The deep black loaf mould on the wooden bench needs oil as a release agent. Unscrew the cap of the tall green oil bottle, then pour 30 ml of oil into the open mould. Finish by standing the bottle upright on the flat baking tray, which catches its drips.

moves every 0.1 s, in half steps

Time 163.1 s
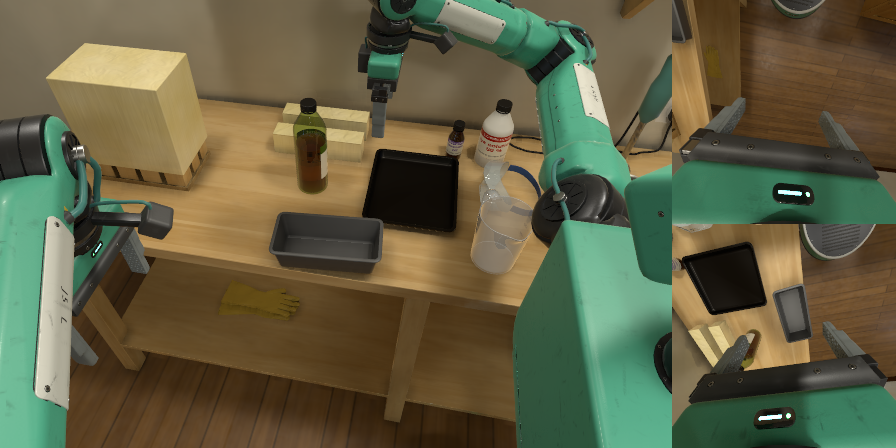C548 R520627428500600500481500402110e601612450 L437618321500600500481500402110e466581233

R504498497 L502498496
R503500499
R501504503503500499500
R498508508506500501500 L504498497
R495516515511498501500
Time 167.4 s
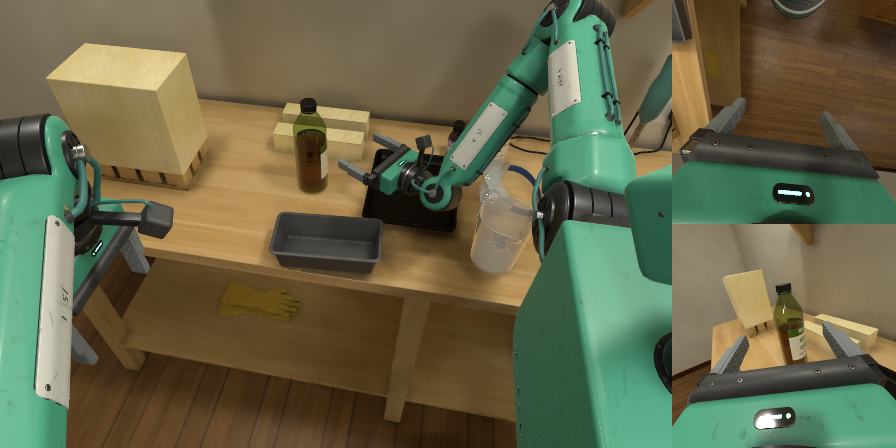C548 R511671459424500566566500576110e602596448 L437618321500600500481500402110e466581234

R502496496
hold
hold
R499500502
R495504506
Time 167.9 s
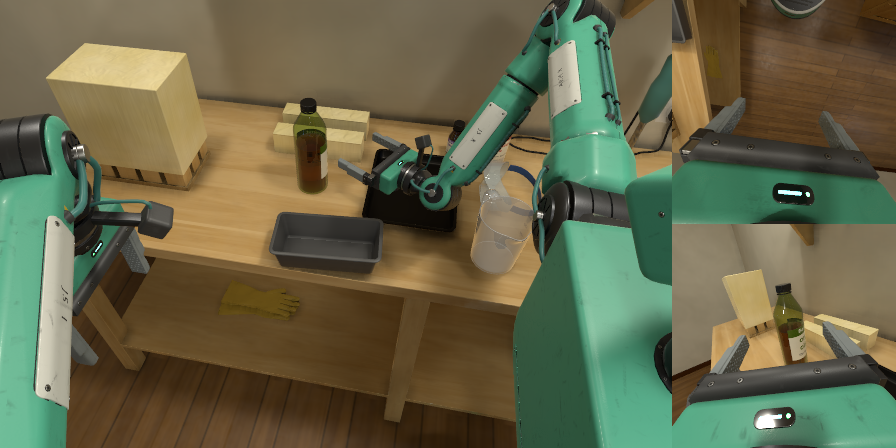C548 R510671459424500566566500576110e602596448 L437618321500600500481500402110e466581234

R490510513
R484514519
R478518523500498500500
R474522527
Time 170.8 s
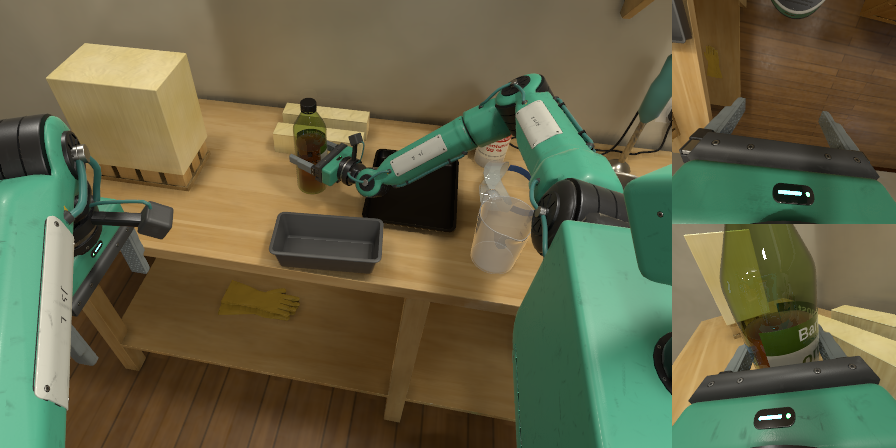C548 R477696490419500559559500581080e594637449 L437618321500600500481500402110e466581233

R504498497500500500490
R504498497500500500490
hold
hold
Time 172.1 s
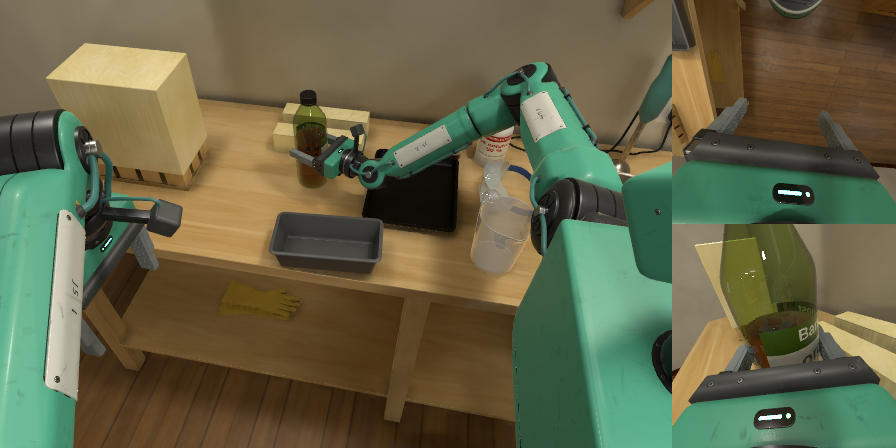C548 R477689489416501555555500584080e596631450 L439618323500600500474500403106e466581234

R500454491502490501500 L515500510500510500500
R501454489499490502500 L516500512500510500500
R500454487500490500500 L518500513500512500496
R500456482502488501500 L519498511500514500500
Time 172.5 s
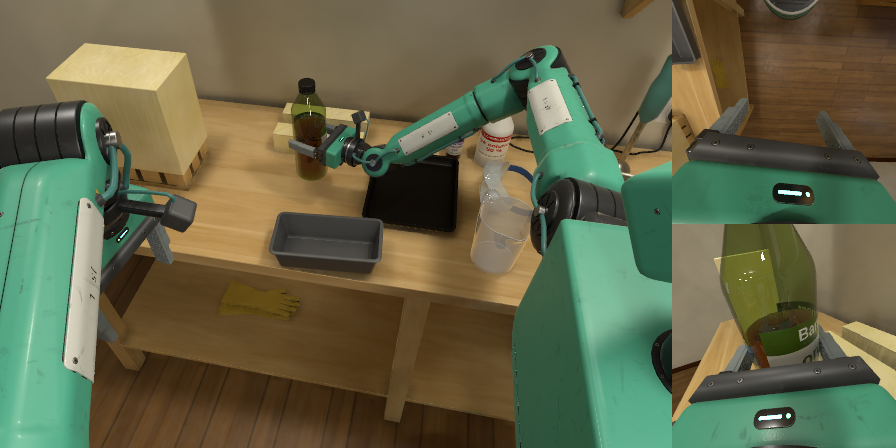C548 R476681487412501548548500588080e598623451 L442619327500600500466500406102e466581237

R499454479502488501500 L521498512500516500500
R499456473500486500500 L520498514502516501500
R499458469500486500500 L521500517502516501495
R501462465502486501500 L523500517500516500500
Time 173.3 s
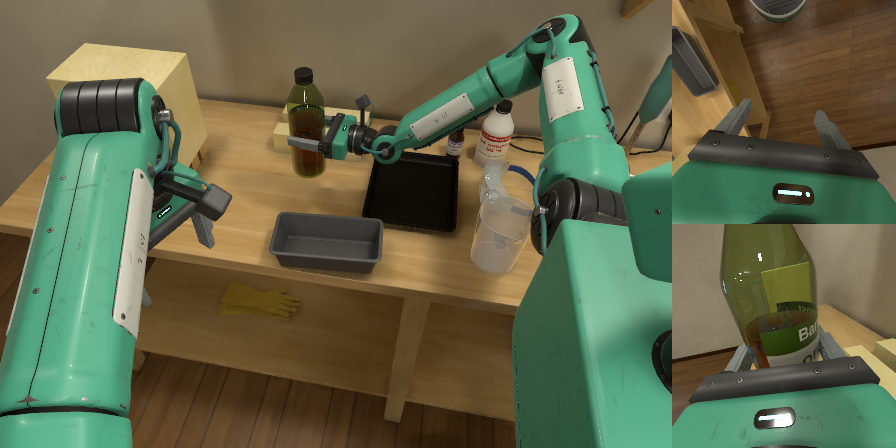C548 R475667472404501527527500596080e601609450 L451619336500600500442500418094e466582245

R497478437502484501500 L525498518502520501494
R496482429499482502500 L525500521502520501500
R496482425499482502500 L527500522500520500497
R498486421502482501500 L527498522500520500500
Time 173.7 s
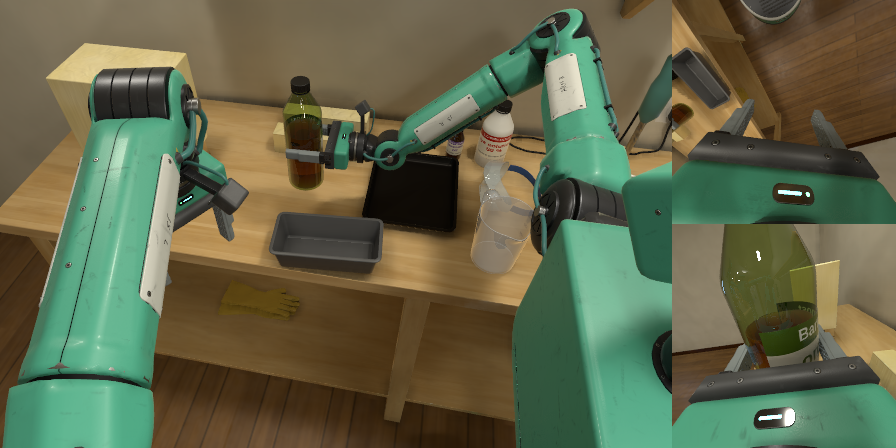C548 R474664456401500514514500599080e602606449 L456619342500600500430500429085e467582250

R498490415502482501500 L527498522500520500497
R496492410500482500500 L525500521500520500500
R495494404500482500500 L527500522500520500500
R496494401500482500500 L526500519500520500500
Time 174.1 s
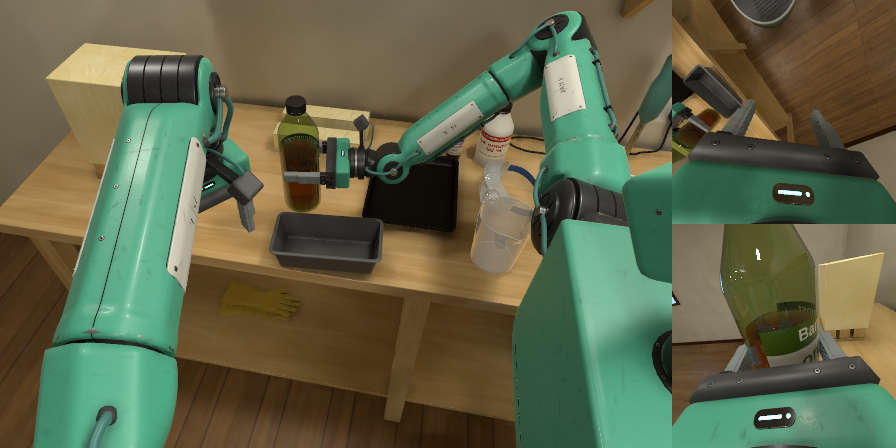C548 R473664437400500500500500600080e601607450 L462619348500600499420500441082e469582255

R498496397500482500500 L528500520502520501495
R497498399500482500500 L526498519502518501500
R497498399500482500500 L525498521500518500497
R498498402500484500500 L524500520500518500500
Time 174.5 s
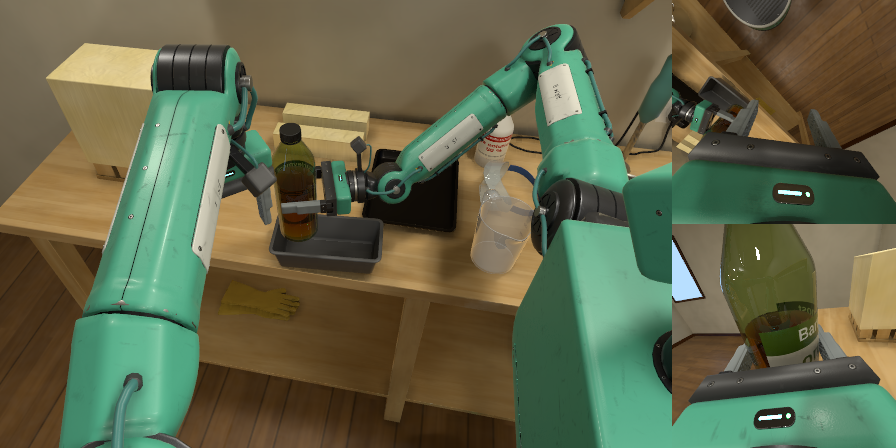C548 R472665415401500487487500599080e600613450 L467620353500600500412500453074e470583261

R499498400500484500500 L524500520500518500500
R498498402500484500500 L523498517500518500500
R499498404500486500500 L523498517502518501495e510498525
R500498407500486500500 L524500516502516501500e509500522
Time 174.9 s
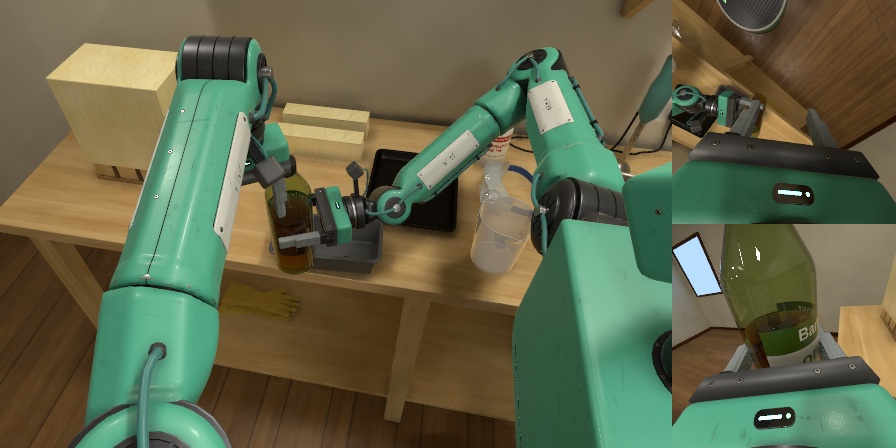C548 R471666394403501476476500597080e597624451 L471620358500600500406500466069e472583266

R502496412501486503500 L521498512500514500500e509502522
R503496419499488502500 L518498513500514500500e509502522
R502496421500488500500 L518498513500514500497
R503496428501490498500 L517498510500512500500
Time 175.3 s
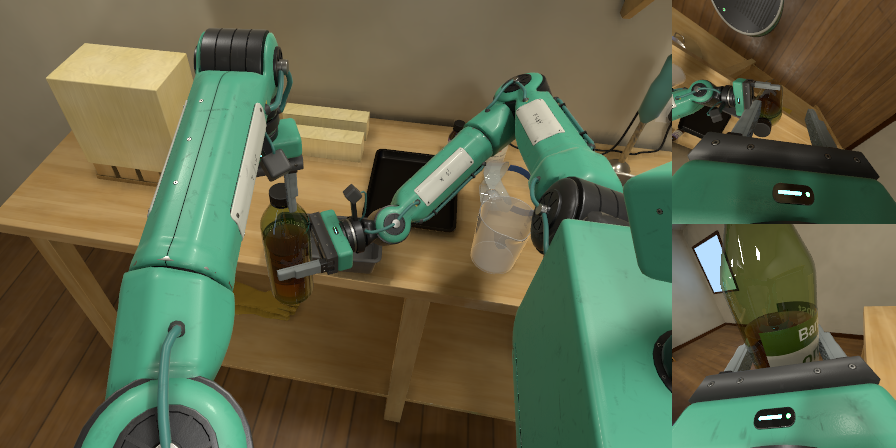C548 R471666377406500467467500594080e593636450 L475620362500600499403500476066e474583269

R504496436500490500500 L515498510500510500500
R504496444500490500500 L514498509502508501500
R503494453500492500500 L513498506502508501500
R504494460500494500500e480520495 L512498503500508500500
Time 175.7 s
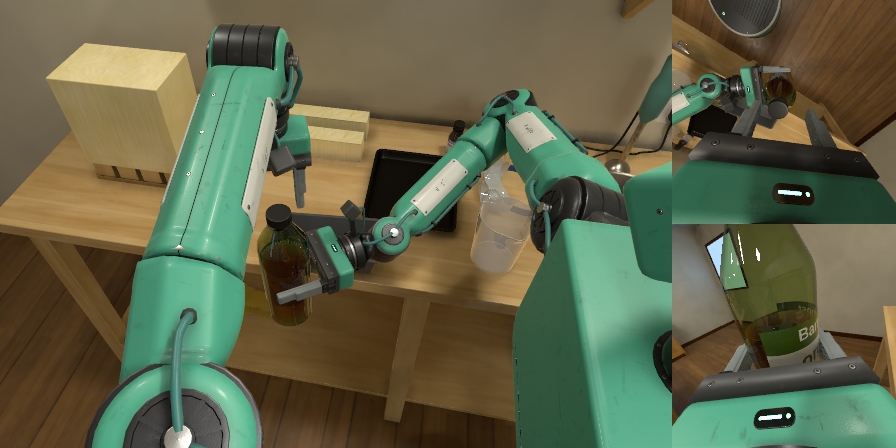C548 R471666366408500461461500592080e589644448 L477620364500600500402500483066e475583272

R504496469500496500500e484514497 L510500502500504500497
R504496478e490510498 L508500502500502500497
R503494484500498500500e492506498 L504498500500502500500
hold
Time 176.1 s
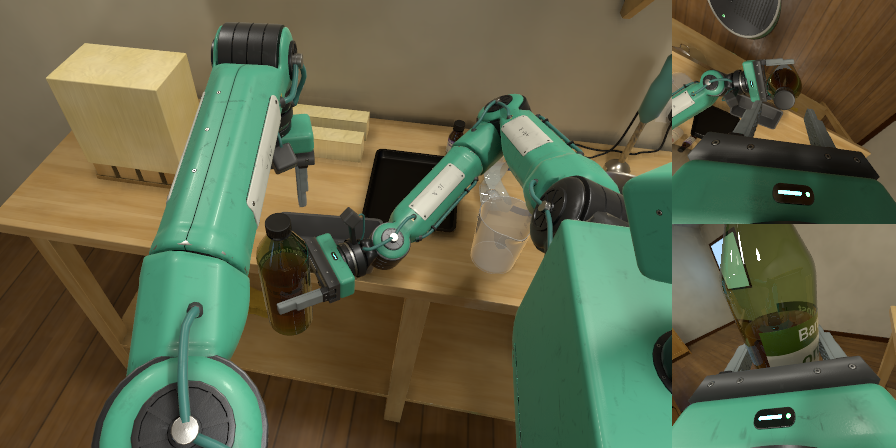C548 R471666362409500460460500591080e587647447 L478620365500600500401500485063e476583273

hold
R504496497
hold
hold
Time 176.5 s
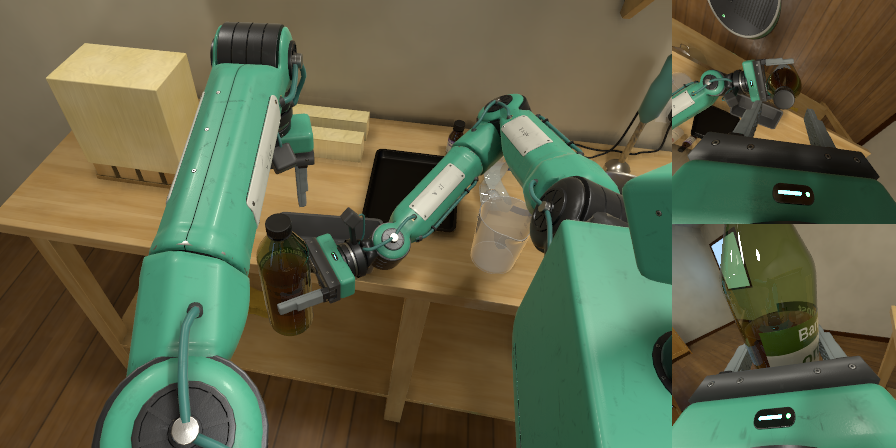C548 R471666362409500460460500591080e587647448 L478620365500600500401500485063e476583273

hold
hold
hold
L505496494
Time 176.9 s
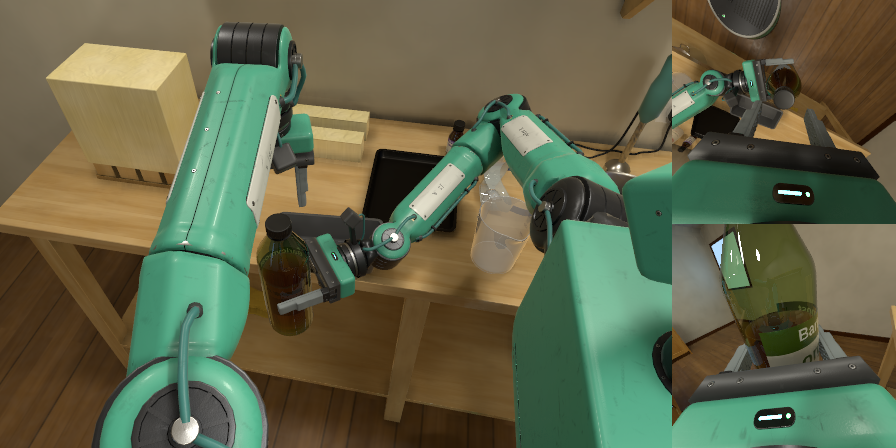C548 R471666362409500460460500591080e587647448 L478620365500600500401500484063e476583273

L506496492
hold
hold
hold
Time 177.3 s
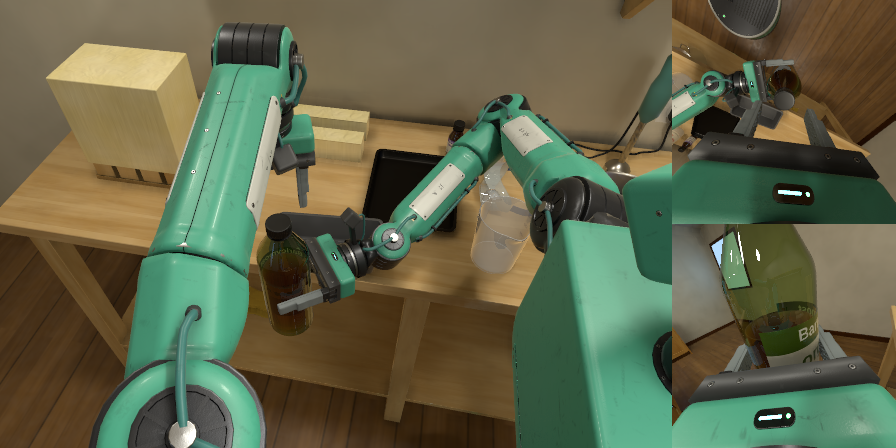C548 R471666362409500460460500591080e587647448 L479620365500600500401500484063e475583273

L504502497
L504506497
L504512497
L502516496
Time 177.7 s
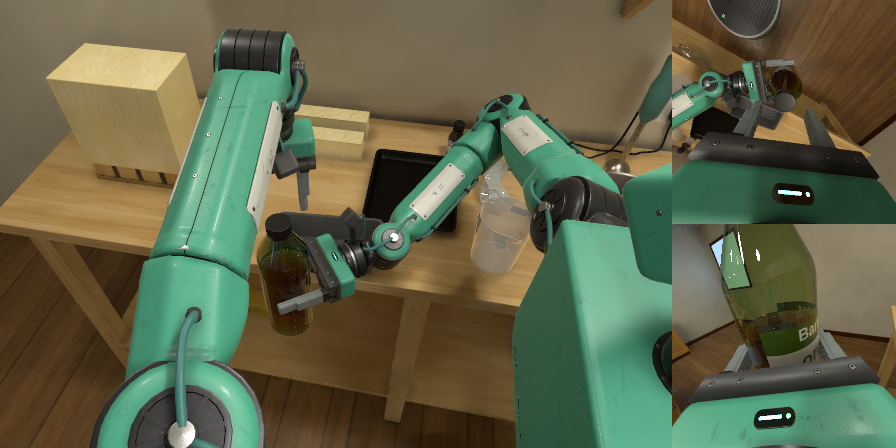C548 R471666362409500460460500591080e587647448 L479622365500600500401500485063e475584273

L502520496
L502524496
L504524497
L504524497
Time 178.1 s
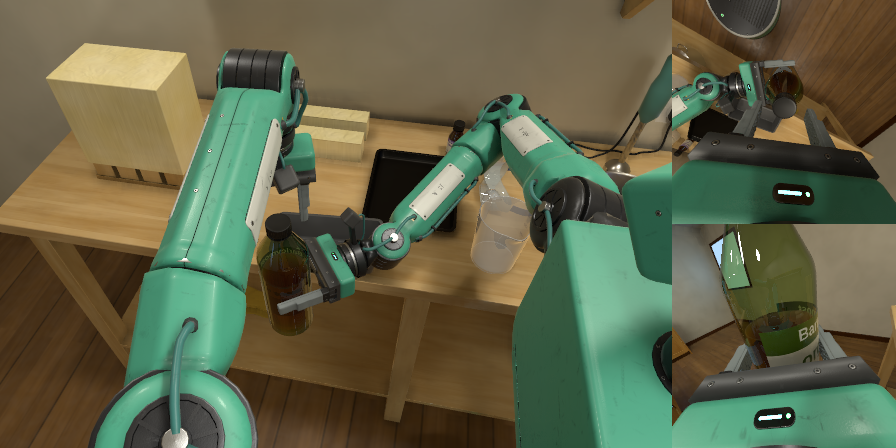C548 R471666362409500460460500591080e587647448 L479628365500600500401500485063e474587273

L504522497
L501518498
L502512496
L504508497
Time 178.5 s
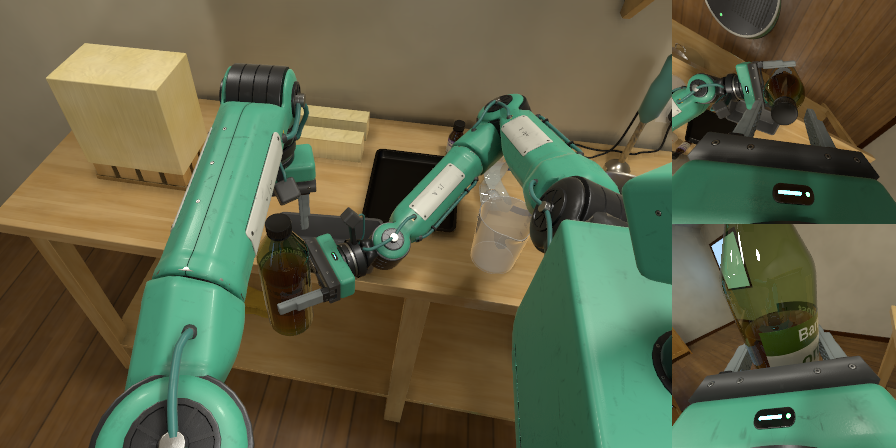C548 R471666362409500460460500591080e587647448 L478632365500600500401500484063e473589273

hold
hold
L503498495
hold
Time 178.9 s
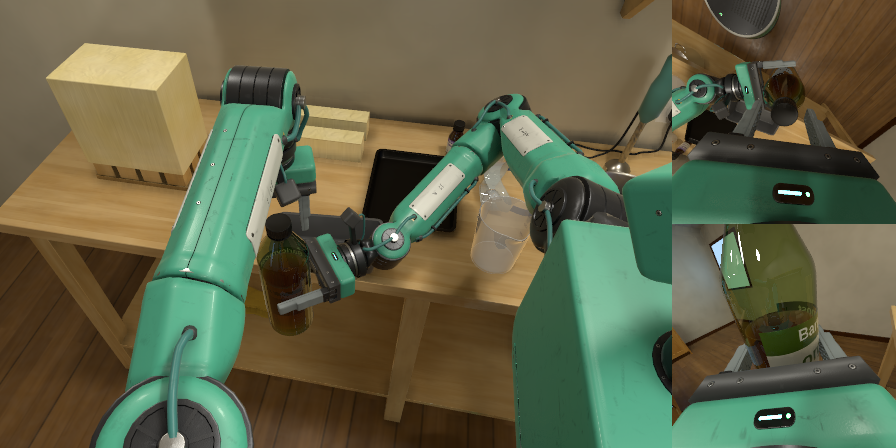C548 R471666362409500460460500591080e587647448 L478633365500600500401500484063e473590273

L502498496500500500487
hold
hold
hold
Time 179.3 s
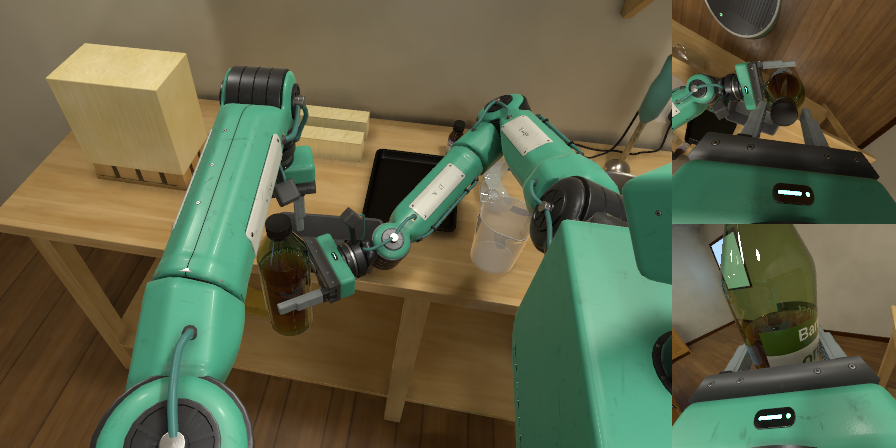C548 R471666362409500460460500591080e587647448 L478633365500600500401500485050e473590273

L502498496502500501460
L502498496502500501460
L502496496500500500490
L502496496500500500490
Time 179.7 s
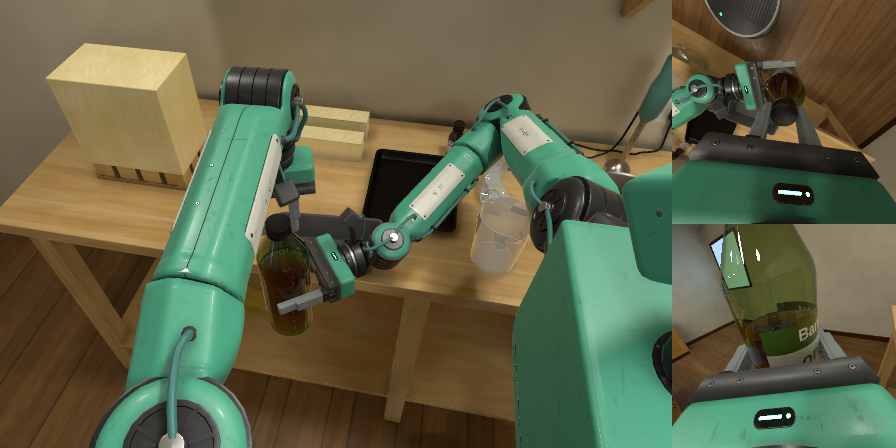C548 R471666362409501460460500591080e587647448 L478633365500600500401500485036e473590273

L504498497500500500490
hold
hold
hold
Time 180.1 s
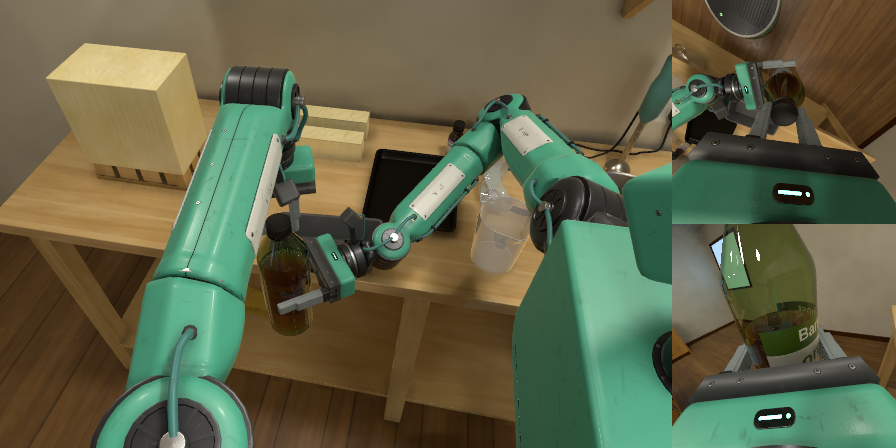C548 R471666362409500460460501591080e587647448 L478633365500600500401500485036e473590273

hold
L503496495500486500500
L503496495500470500500
L502498496502458501500
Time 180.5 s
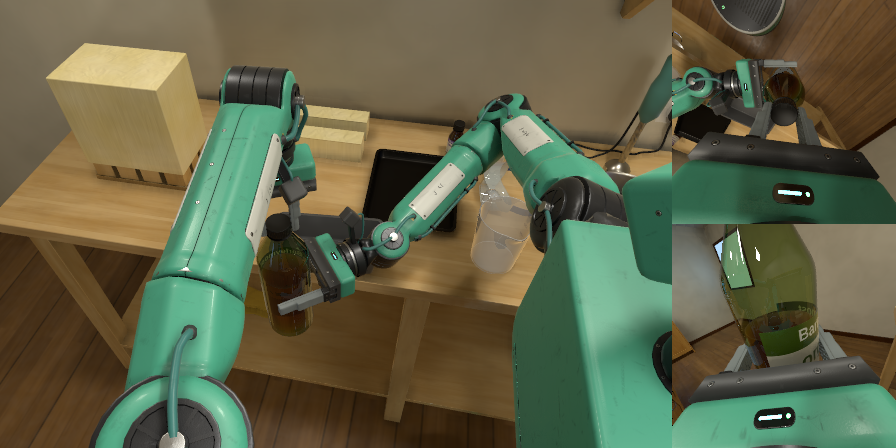C548 R471666361409500458458501591080e587647448 L478633365500600500404500472036e473589272

R503496499502506501500 L504498497502450501500
L504498497500444500500
L502496496500440500500
L502496496500434500500e505488503
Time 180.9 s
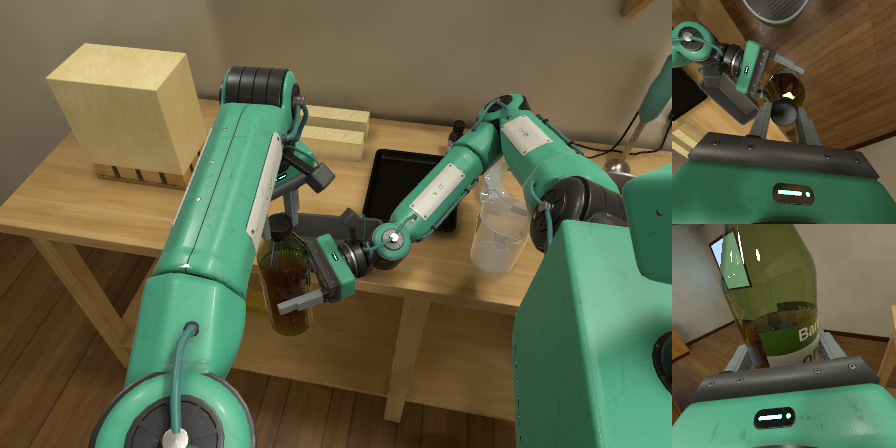C548 R471666362408501460460500592080e587647448 L478633365500600500425500434036e473588272

R502494496 L504498497500430500500
L504498497502428501500
L504498497502426501500
L504498497500424500500
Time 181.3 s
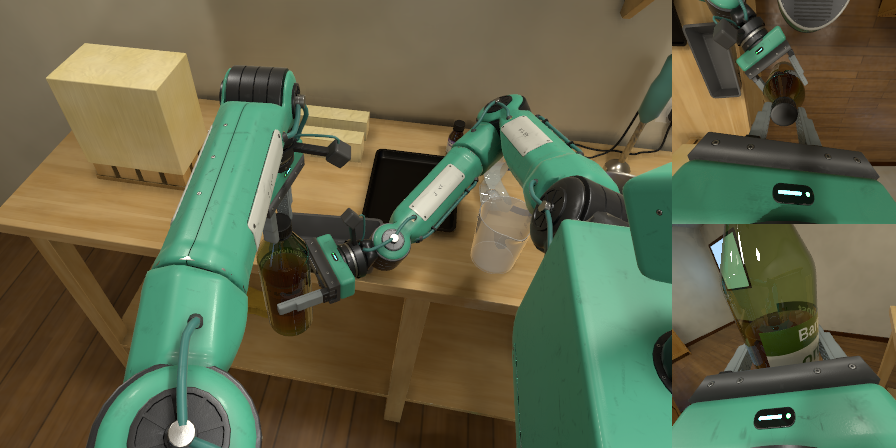C548 R471666362408500460460500592080e587647447 L478633365500600500472500404036e474584272

L504498497500422500500e508484502
L504498497502420501500
L504498497502420501500
L502498496503420499500
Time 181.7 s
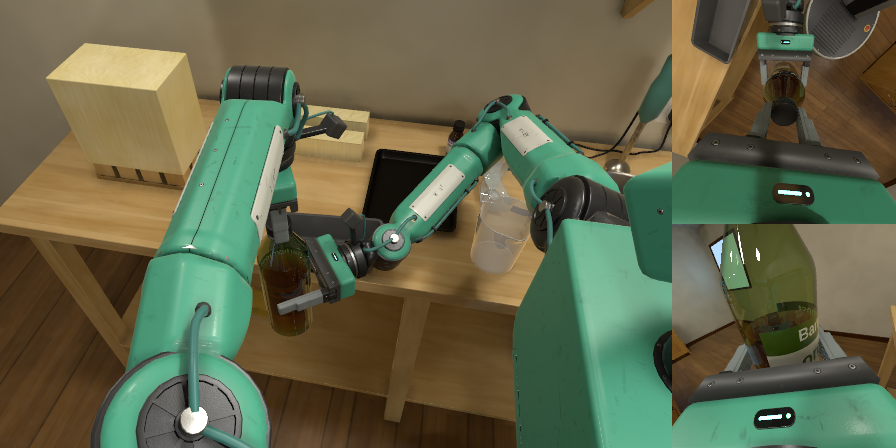C548 R471666362408500460460501592080e587647447 L478632365500600500533500406036e476580272

L502498496502420501500
L504498497502422501500
L504498497502424501500e511482505
L503498499502428501500
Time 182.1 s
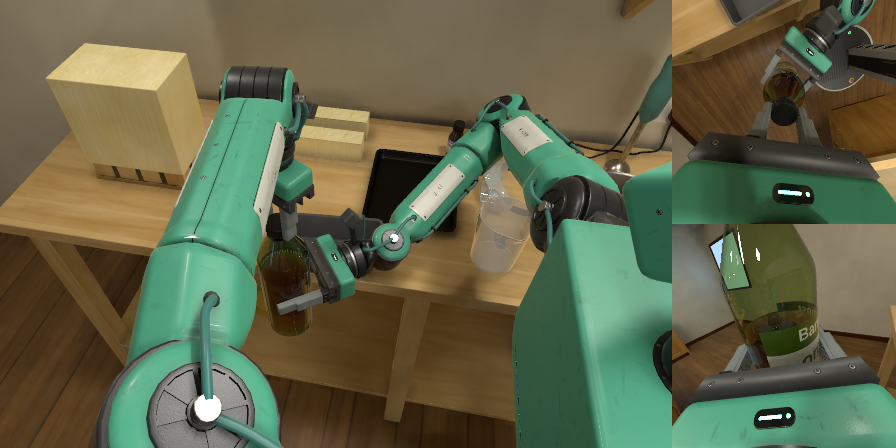C548 R471666362408500460460500592080e587647447 L478632365500600500576500435036e478576271

L503498499502430501500
L504500497502436501500
L502498496502440501500
L502498496502444501500
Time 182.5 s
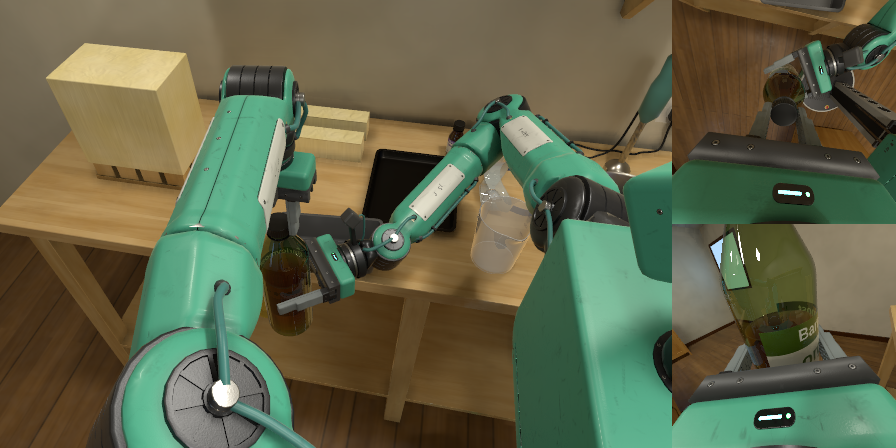C548 R471666362408500460460501592080e586647447 L478632365500600500599500485036e479573271

L503498499502450501500
L503498499502458501500
L503498499502468501500e510490507
L503500499502482501500
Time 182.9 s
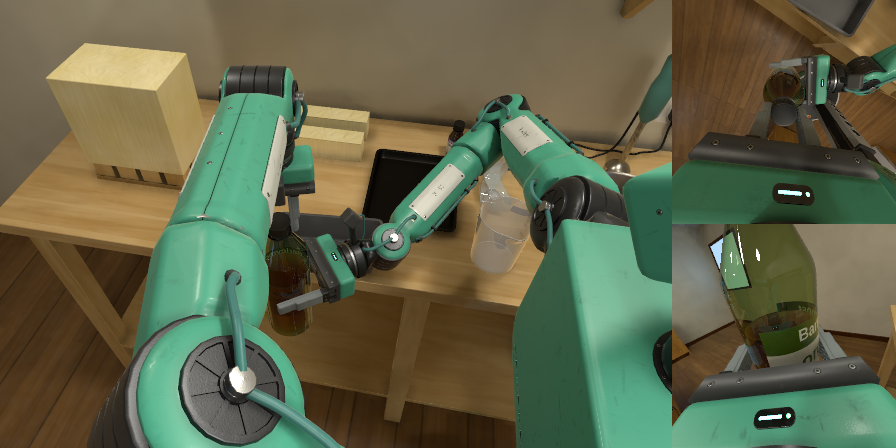C548 R471666362408500460460501592080e586647447 L478632365500600500599500514036e481570272

hold
hold
hold
L502498496502486501500
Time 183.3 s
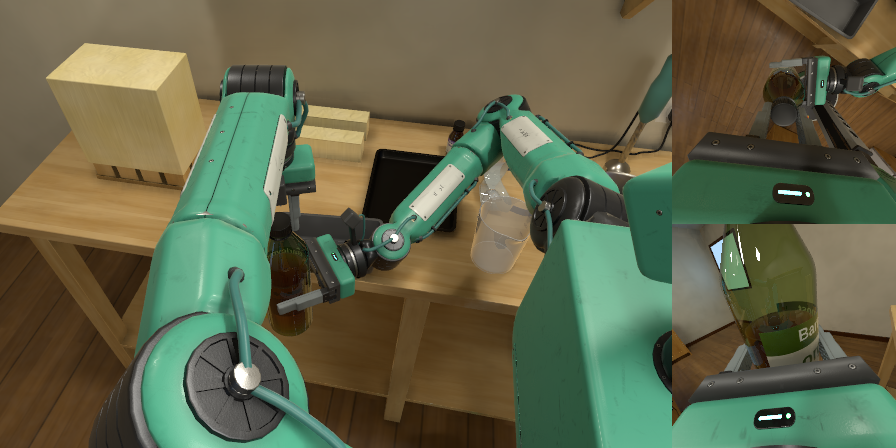C548 R471666362408500460460501592080e587647447 L478632365500600499599500517036e482570272

L502498496502472501500
L502498496502462501500
L502498496502456501500
L503498499502448501500
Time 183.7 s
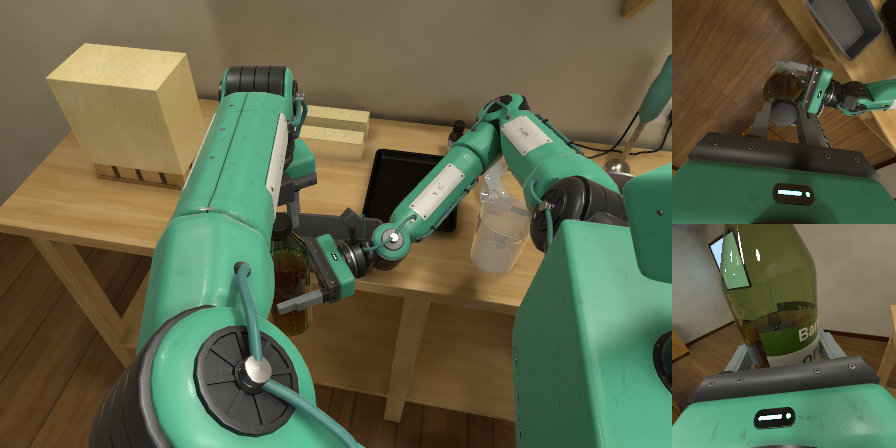C548 R471666362408500460460501592080e586647447 L478632365500600500590500543036e483568272

L503498499500442500500
L503498499500436500500
L502498496502434501500
L502498496502430501500
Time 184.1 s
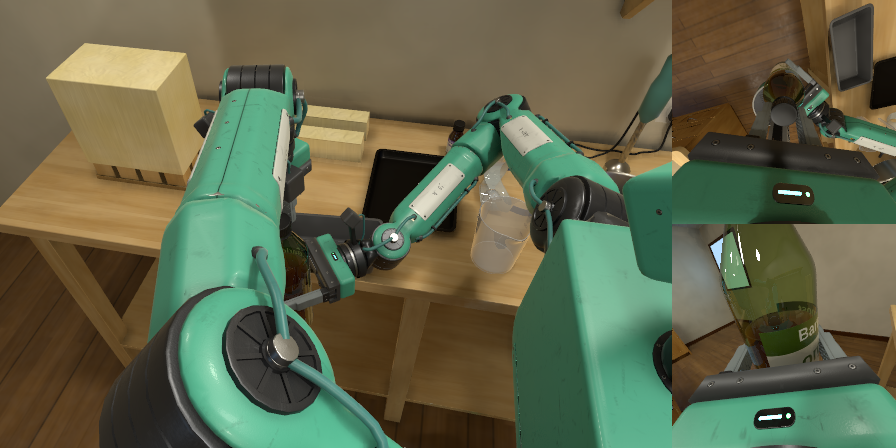C548 R471666362408501460460501592080e586647447 L478632365500600500555500583036e486564272

L502498496502426501500e522480510
L502498496499424502500
L504498497499424502500
L503498499502422501500
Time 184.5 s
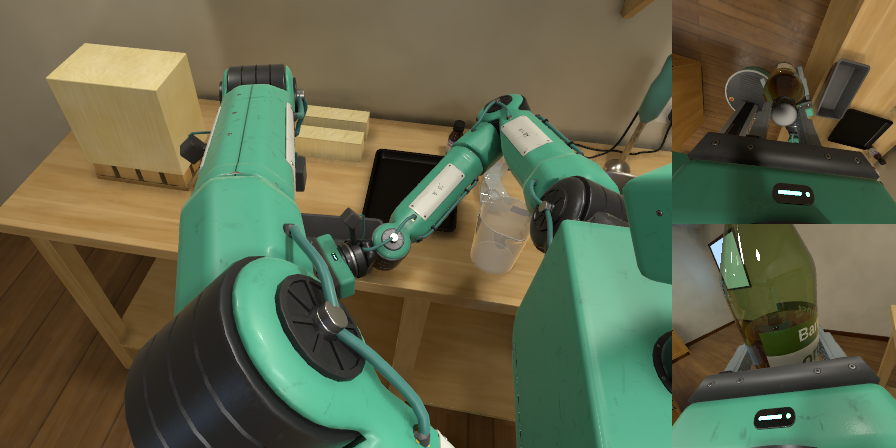C548 R471666362408501460460501592080e586647447 L478632365500600500500500600036e491559274

L502498496502422501500
L502498496500424500500
L502498496500426500500e515492514
L504498497500428500500e506500510
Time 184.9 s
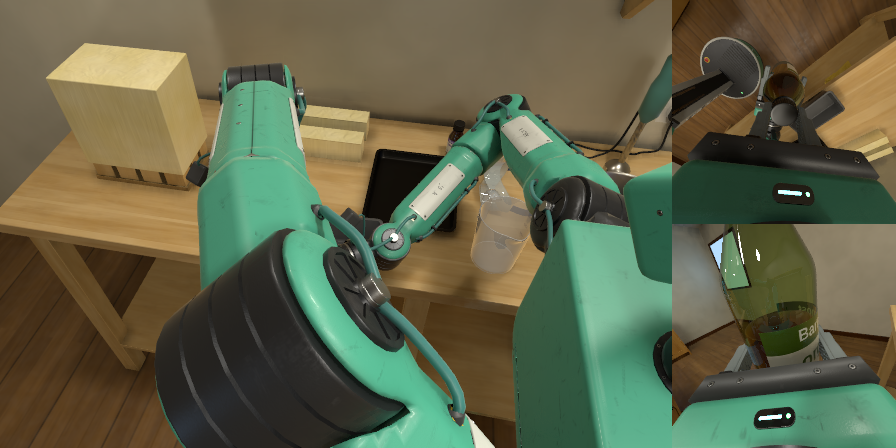C548 R471666362408501460460501592080e586647447 L478632365501600500444501583036e495556275

L502498496499430502500e505502509
L502498496499436502500e497508505
L502498496502440501500
L502498496502446501500e502502505
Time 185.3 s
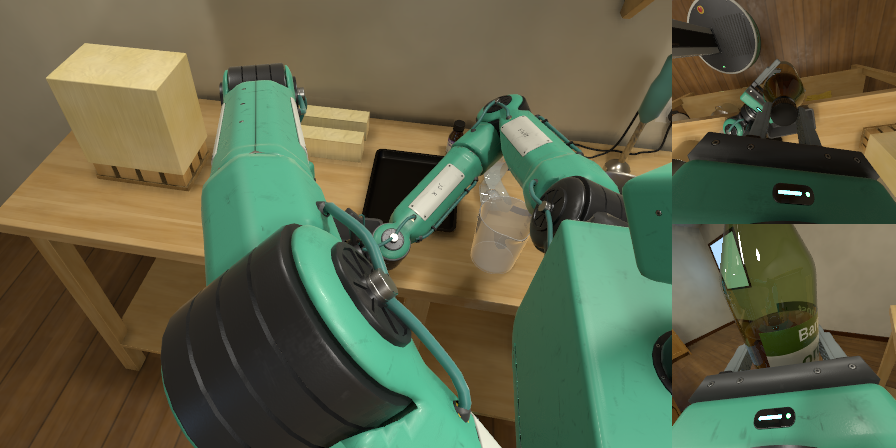C548 R471666362408500460460500592080e586647447 L478632365500600500414500552036e496555275

L504498497500452500500e491510505
L504498497500460500500
L502498496500468500500
L502498496500480500500
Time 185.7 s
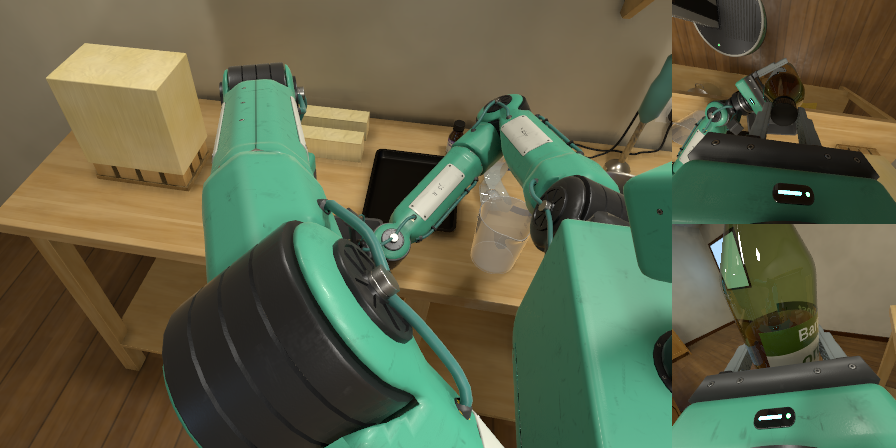C548 R471666362408500460460500592080e586647447 L478632365500600499402500520036e496555276

L504496497
L504494497
L502494496
hold
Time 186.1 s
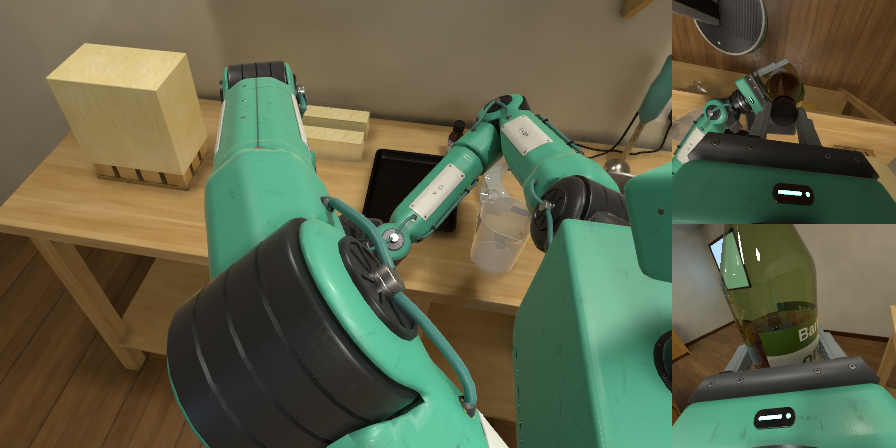C548 R471666362408500460460500592080e586647447 L478631365500600499402500519036e496554276

hold
hold
L504494495
L504492495
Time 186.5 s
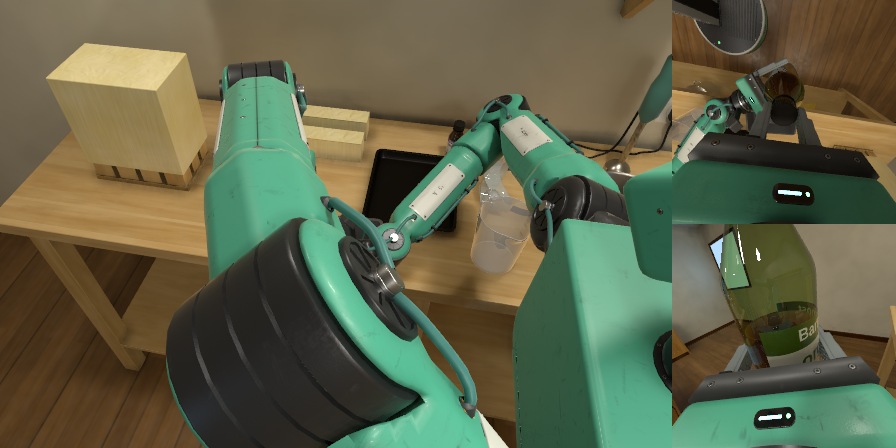C548 R471666362408500460460500592080e586647447 L478631365500600499402500519036e496554276

L502488496
L502484496
L504480497
L504478497
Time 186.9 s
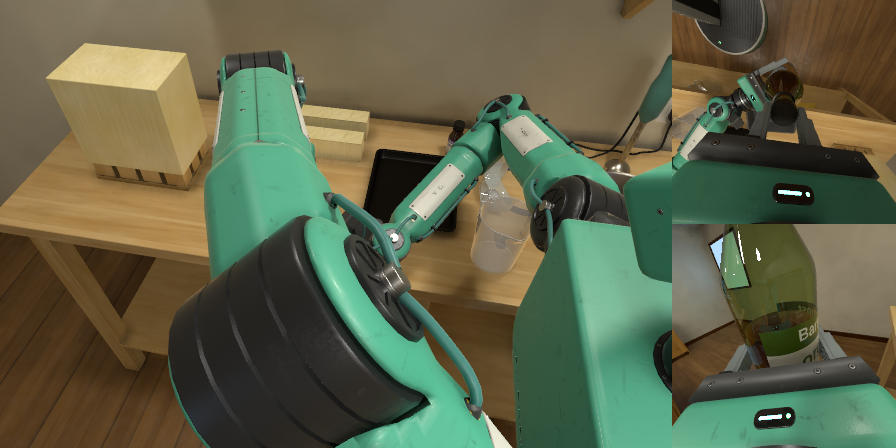C548 R471666362408500460460500592080e586647447 L478628365500600500402500519036e497553275

L504478495
R502496496500498500500 L503480495
L502482496
L502482496
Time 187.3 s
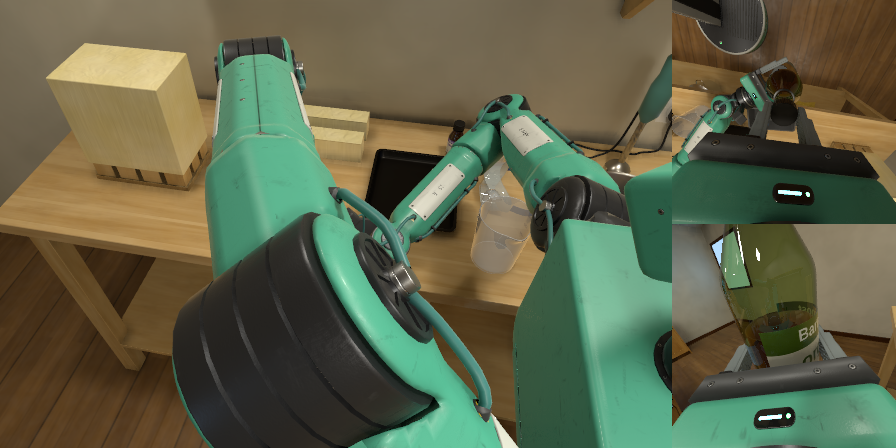C548 R471666362409500459459500591080e586647447 L478624365500600500402500519036e498552275

L502486496
R504494497 L504492497
L504496497
hold
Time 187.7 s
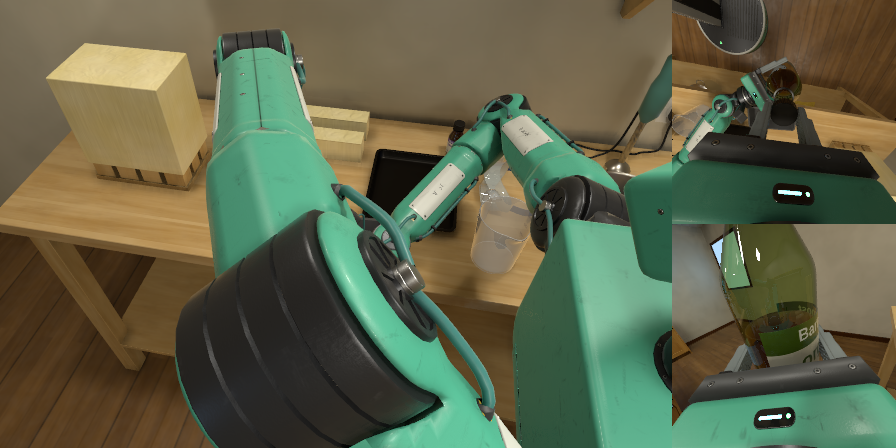C548 R471666362409500459459500591080e587647447 L478622365500600499402500519036e498552275

hold
R503496499 L502498496502508501500
R503496504 L502498496503514499500
R504494511500502500500 L504498495501516498500
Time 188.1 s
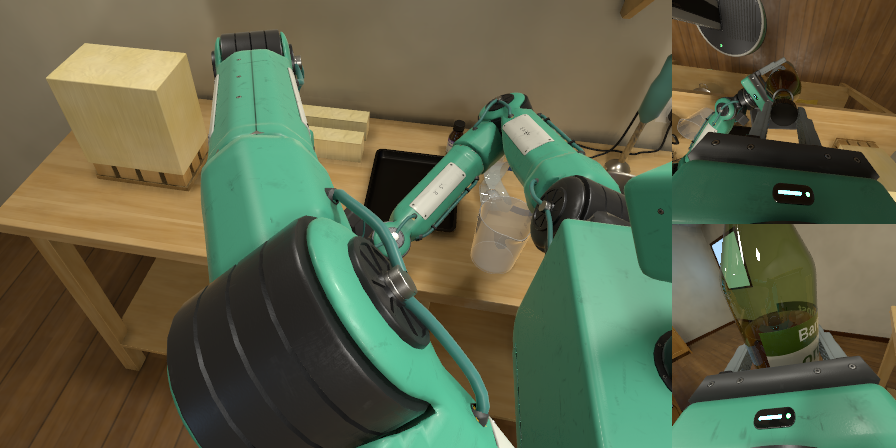C548 R472666363409500459459500591080e587646448 L478623365501600500403501526036e497552274

R504494515500504500500 L504498495501518498500
R506492520 L504498497503520499500
R507492528500504500500 L504498495504522497500
R507494532500506500500 L504498495504522497500
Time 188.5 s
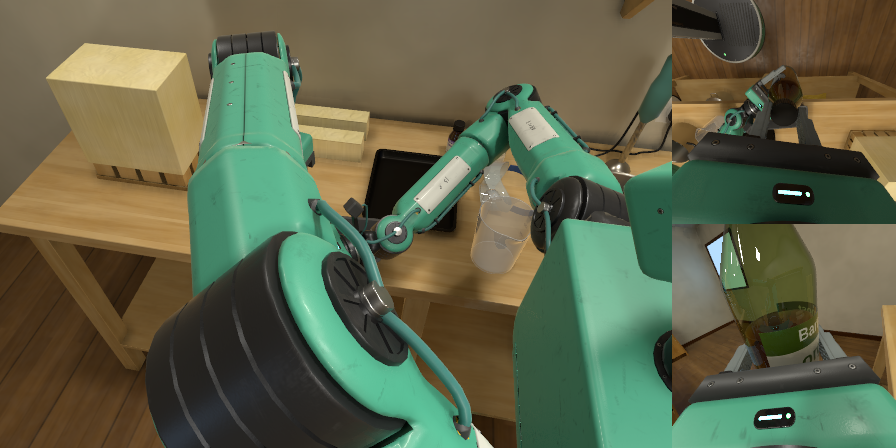C548 R473666369407501462462501593080e590642449 L478623365503600502409502541036e495554273

R507492537501506503500 L504496497504524497500
R507492541501506503500 L504496497504526497500
R509494546500508500500 L504498497504526497500
R509492551500508500500 L504498497505528498500
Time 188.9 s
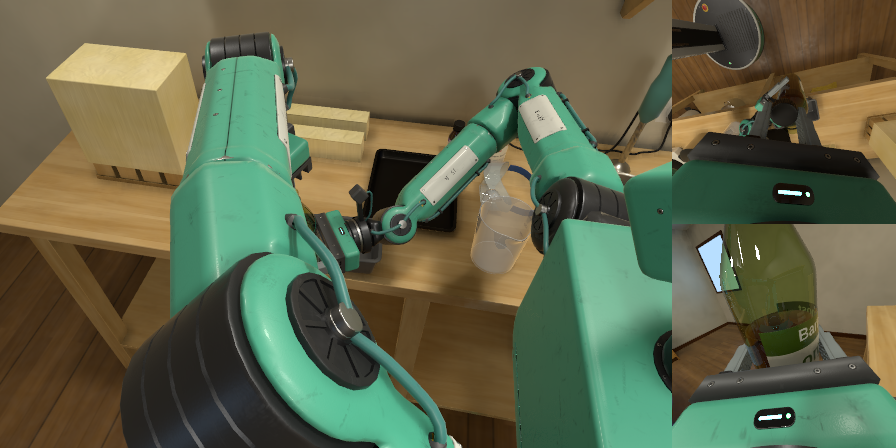C548 R474665379406500467467500594080e594634450 L479623366505600504419502559036e492556271

R510490553500508500500 L504498497506528496500
R512494554500508500500 L504498495506528496500
R513496557502510501500 L504498495508530497500
R514496560502510501500 L505500498508532497500
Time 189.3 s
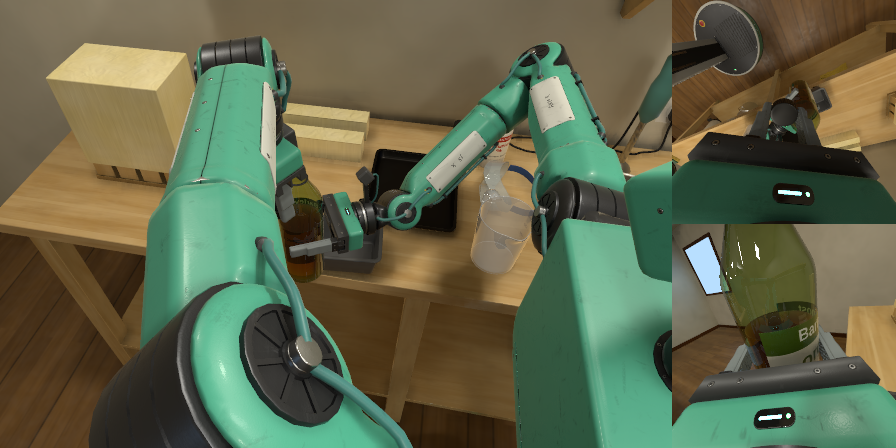C548 R476665392404500473473500596080e598622451 L479623366509599507435500576036e488559269

R514494560502510501500 L504500500508530497500
R512494563504510500500 L504502500508530497500
R513494561506510501500 L507504499509532495500
R513496561508510502500 L507506499511534496500
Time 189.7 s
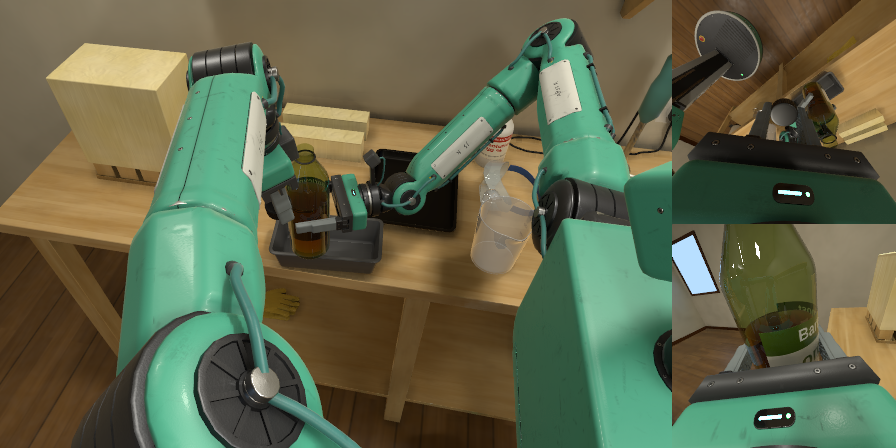C548 R479665407402500481481497598080e600611450 L480624367514598511455497589036e484563267

R515498562510512502500 L506508501512534499500
R513496561510512502500 L508508502512532499500
R514496560513512502500 L510510502512532497500
R515498561514512502500 L510510502512534497500
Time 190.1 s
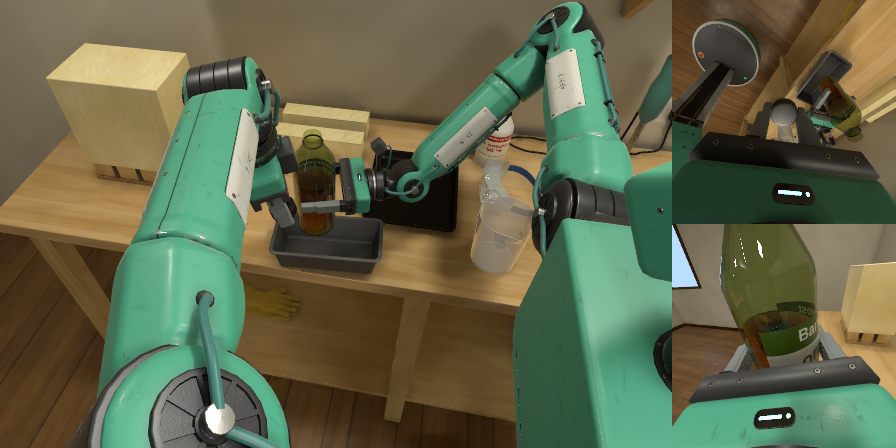C548 R481666422401500490490488599080e602603449 L481626368519597515480489597036e479568266

R515498558517510501500 L508512502512534497500
R514500555517510501500 L510514502514532498500
R514502553517512501500 L512516503515532501500
R513502551520512501500 L512516503515534501500
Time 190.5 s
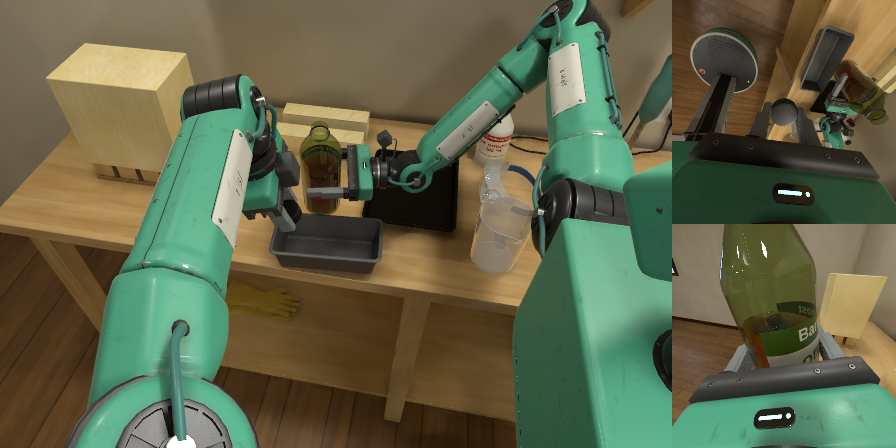C548 R484667435400500498498475597080e602599448 L483630369525595520505478597036e475575265

R513502548520512501500 L509516504516532499500
R512504545520512501500 L509518504516532499500
R511506543521512499500 L511516505518532500500
R512504541521510499500 L512516503518530500500
